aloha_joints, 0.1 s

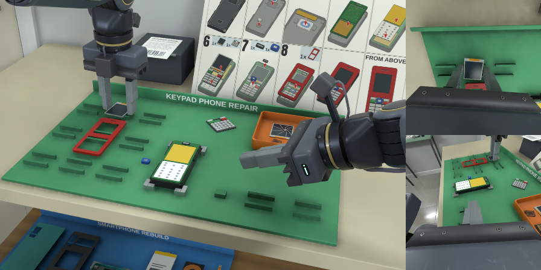R joints 3 53 30 80 25 55 80, 493 108 60, -21 86 -46, 97 24 0, 0. L joints 23 33 5 68 -23 73 5, 524 433 26, 0 0 -100, 31 -95 0, 43. Torso joints 405. Camera -16 -212 468, 66 53 -52, 64 -77 2
[0.397, 0.574, 0.093, 1.191, -0.399, 1.282, 0.090, 0.40, 0.046, 0.922, 0.521, 1.403, 0.438, 0.953, 1.399, 0.00, 0.405]

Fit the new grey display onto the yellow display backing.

[0.397, 0.572, 0.093, 1.194, -0.399, 1.280, 0.091, 0.37, 0.046, 0.922, 0.521, 1.403, 0.438, 0.953, 1.399, 0.01, 0.405]
